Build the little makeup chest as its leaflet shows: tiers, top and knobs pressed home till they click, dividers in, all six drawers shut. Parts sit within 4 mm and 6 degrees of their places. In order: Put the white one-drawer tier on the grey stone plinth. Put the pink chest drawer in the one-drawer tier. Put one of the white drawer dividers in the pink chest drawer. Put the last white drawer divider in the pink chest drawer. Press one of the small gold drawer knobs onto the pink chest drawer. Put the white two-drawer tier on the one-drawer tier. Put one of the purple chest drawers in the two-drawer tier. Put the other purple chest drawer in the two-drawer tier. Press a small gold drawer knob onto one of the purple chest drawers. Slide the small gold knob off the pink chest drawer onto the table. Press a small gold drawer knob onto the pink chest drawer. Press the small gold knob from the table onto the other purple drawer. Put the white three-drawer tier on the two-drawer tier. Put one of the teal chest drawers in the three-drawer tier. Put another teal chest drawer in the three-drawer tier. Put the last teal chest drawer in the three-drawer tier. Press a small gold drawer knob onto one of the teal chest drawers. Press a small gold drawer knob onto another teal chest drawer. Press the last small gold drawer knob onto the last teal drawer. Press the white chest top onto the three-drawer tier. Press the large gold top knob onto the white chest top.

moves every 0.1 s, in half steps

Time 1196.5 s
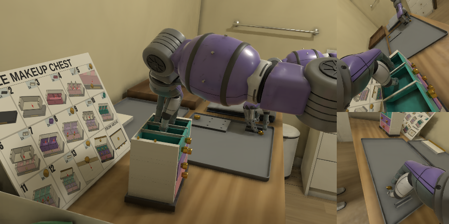C519 R590600525522595477411510455013t515527624i515566626m506543574r490541566e670537541 L506573435488599503478500402024t515473624i521434625m504434625r487433622e568531379

R504498501495508511500
R504496501495508511500
R504496501495506511500
R504498501496506507500
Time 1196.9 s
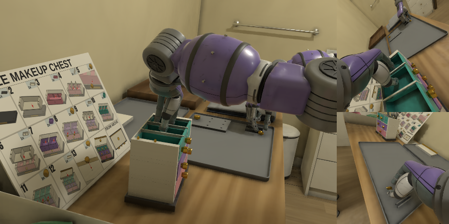C519 R591600525514595473409501459013t515527624i515566626m506543574r490541566e675536541 L506573435488599503478500402024t515473624i521434625m504434625r487433622e568531379

R502500500497504503500
hold
hold
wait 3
R501500502t500498500i500502500
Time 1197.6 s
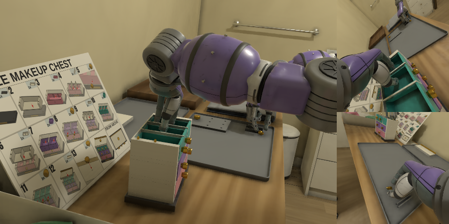C519 R591600525512595472408500460013t515527624i515566626m506543574r490541566e676536541 L506573435488599503478500402024t515473624i521434625m504434625r487433622e568531379

R501502504
R502502509500500502500
R502502509
R504502511
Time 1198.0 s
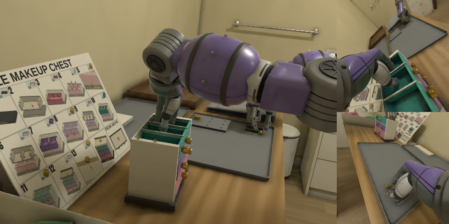C519 R591600527512595472408499460015t515525624i515568626m506543574r490541566e677536541 L506573435488599503478500402024t515473624i521434625m504434625r487433622e568531379

R504502511
R502502509
R503504507500498500500
R501506502
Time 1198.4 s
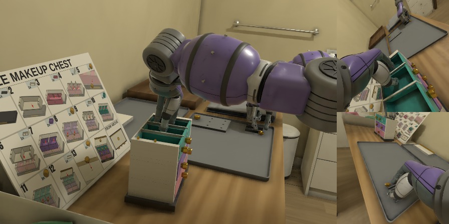C519 R592601529512595471408499460015t515525624i515568626m506543574r490541566e677536541 L506573435488599503478500402024t515473624i521434625m504434625r487433622e568531379

R500506500
R500506500
R500508500
R500508500
